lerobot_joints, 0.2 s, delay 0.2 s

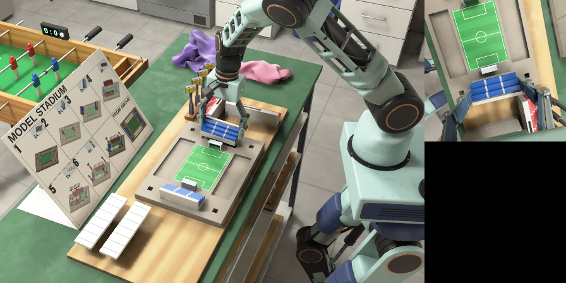R joints -10 41 -48 117 53 45 37, 425 -190 66, 7 6 -100, 94 -34 4, 109. Torso joints 405. Base. Camera 379 912 1016, 5 -74 -67, -100 -7 0
{"j1.pos": -10.1, "j2.pos": 41.4, "j3.pos": -48.3, "j4.pos": 116.8, "j5.pos": 53.2, "j6.pos": 45.0, "j7.pos": 37.5, "grip.pos": 79, "t1.pos": 405.1, "forward.pos": 0.0, "left.pos": 0.0, "turn_left.pos": 0.0}

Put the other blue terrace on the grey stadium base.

{"j1.pos": -10.0, "j2.pos": 41.9, "j3.pos": -47.9, "j4.pos": 117.5, "j5.pos": 53.5, "j6.pos": 43.9, "j7.pos": 36.9, "grip.pos": 74, "t1.pos": 405.2, "forward.pos": -0.1, "left.pos": 0.0, "turn_left.pos": 0.0}
